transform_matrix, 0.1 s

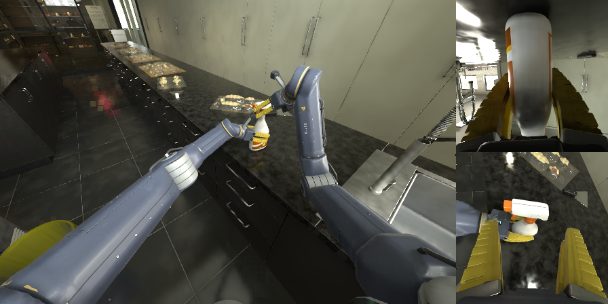R 733 -298 1179, 72 7 -69, 22 -97 13, 110. L 789 -308 1004, 28 -88 -39, 94 33 -6, 54. Camera 104 -13 1494, 75 -11 -65, -15 -99 0
right matrix: 0.656 0.215 0.724 0.733 0.241 -0.968 0.070 -0.298 0.716 0.128 -0.687 1.179; gripper: 0.110
left matrix: -0.185 0.943 0.278 0.789 0.354 0.328 -0.876 -0.308 -0.917 -0.064 -0.395 1.004; gripper: 0.054

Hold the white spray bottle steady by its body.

right matrix: 0.656 0.215 0.724 0.733 0.241 -0.968 0.070 -0.298 0.716 0.128 -0.686 1.180
left matrix: -0.189 0.942 0.278 0.790 0.361 0.330 -0.872 -0.308 -0.913 -0.064 -0.403 1.001; gripper: 0.044
